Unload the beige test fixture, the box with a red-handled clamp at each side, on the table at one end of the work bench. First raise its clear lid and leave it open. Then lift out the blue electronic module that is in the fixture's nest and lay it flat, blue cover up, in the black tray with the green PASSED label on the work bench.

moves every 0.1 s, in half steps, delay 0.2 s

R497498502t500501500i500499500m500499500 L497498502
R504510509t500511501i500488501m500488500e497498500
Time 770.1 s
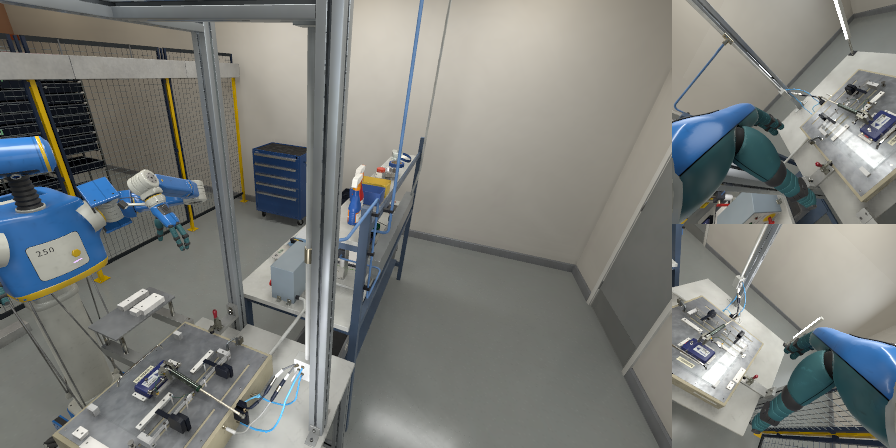C527 R304630392500600500590500456096t515488623i521606624m504606625e226628362 L362647486500600500410500543096t515512623i521394624m504394625e346633572

R517530520499498498500t500512501i500486501e496494501
R530552530498498497500t500514501i500487500m500488500
R537566537498498497500t500512500i500488500m500488500
R544578542500498497500t500512500i500488500m500488500
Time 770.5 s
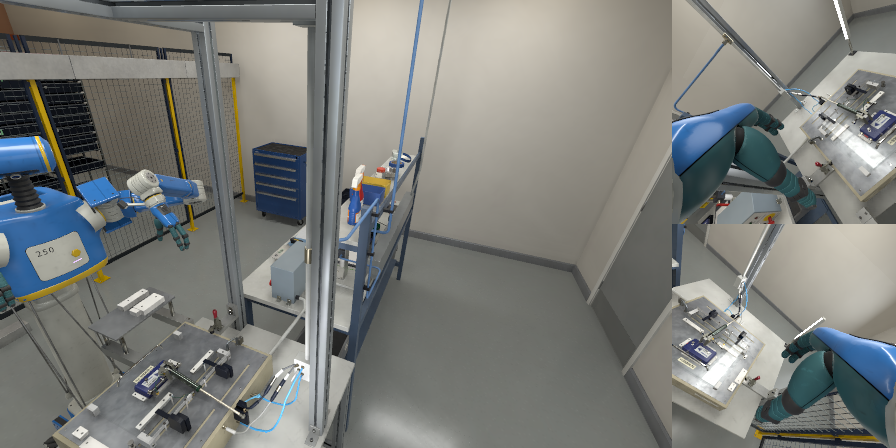C527 R306633393500600500590500457083t515497624i521594625m504597625e226628362 L362647486500600500410499543096t515512623i521394624m504394625e346633572

R548584544499496496500t500512500i500488500m500488500 L501498502
R549588546499496496500t500511500i500495500m500489500
R548588549499496496500t500503500i500495500m500495500
R548584549498496494500t500502500m500496500
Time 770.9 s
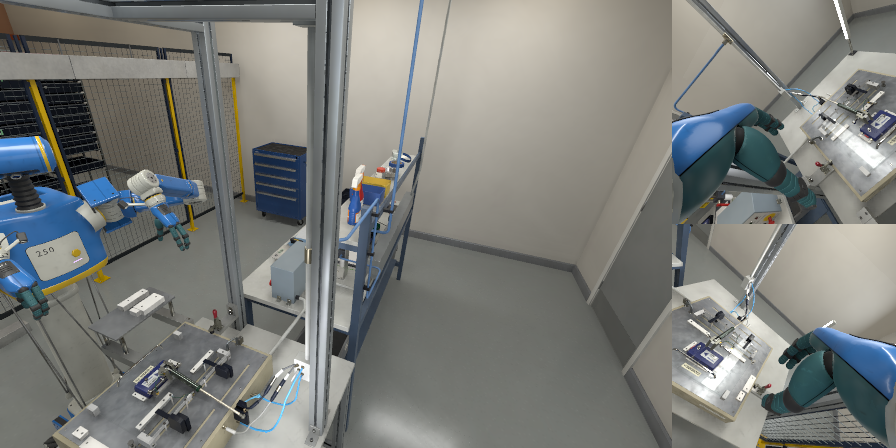C527 R316651402503600499591497459050t515514625i521578625m504580625e233634362 L362647486500600500410499543096t515512623i521394624m504394625e346633572

R547586547t500499500i500499500m500499500
R546586546499498496500t501510499i500494499m500496499
R546588546499496496500t500501500i500499500m500499500
R545590544498496494500t500509498i500494499m500496499
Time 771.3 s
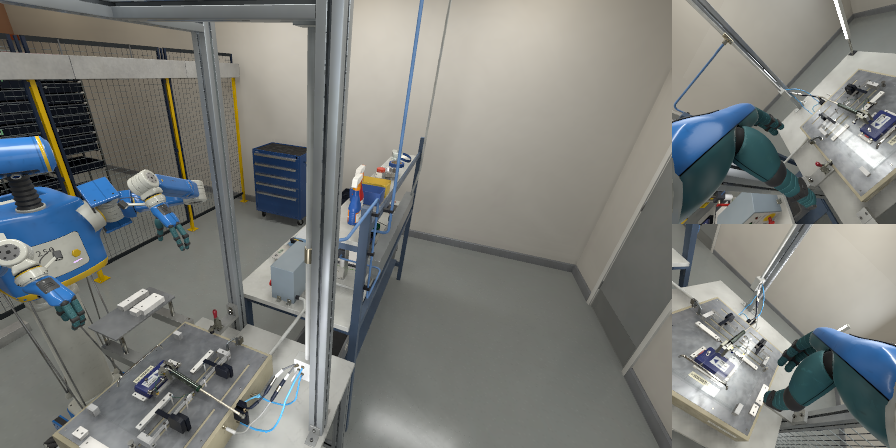C527 R327669412505600498592494461043t515517625i521575625m504575625e244644364 L362647486500600500410499544096t515512623i521394624m504394625e346633572

R542592541t499498500i500502500m500501500
R536592536498498497500e531566525
R531594532499496496500t500496501
R523592525
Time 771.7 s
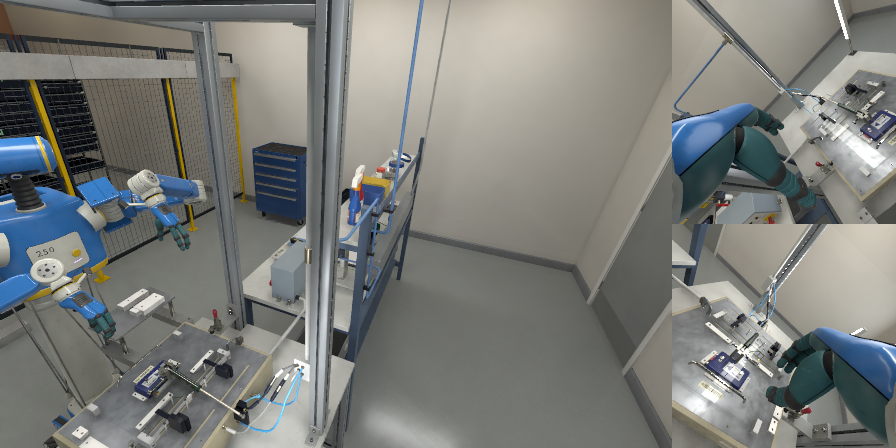C527 R337688420508600497592492463035t515522624i521572625m504573625e254656368 L362647486500600500410499543096t515512623i521394624m504394625e346633572

R516584518
R510568510499500498500
R504554505
R500534503
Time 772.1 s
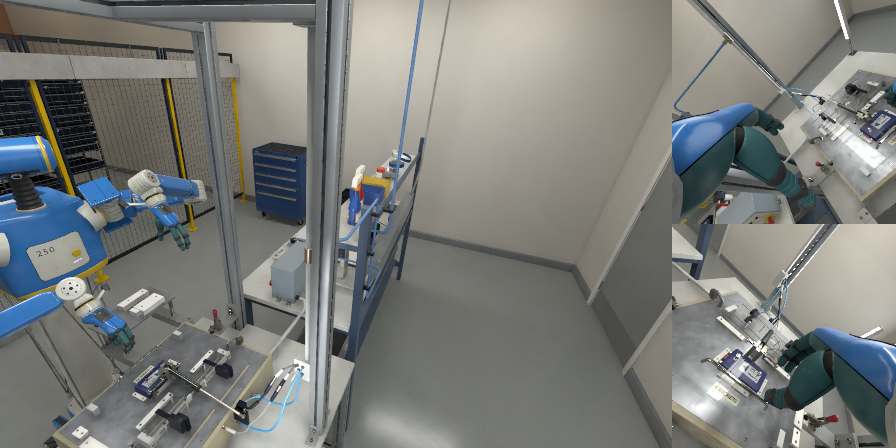C527 R341705425509600497593490464040t515519624i521574625m504574625e257667373 L362647486500600500410499543096t515512623i521394624m504394625e346633572

R498516501
hold
hold
hold
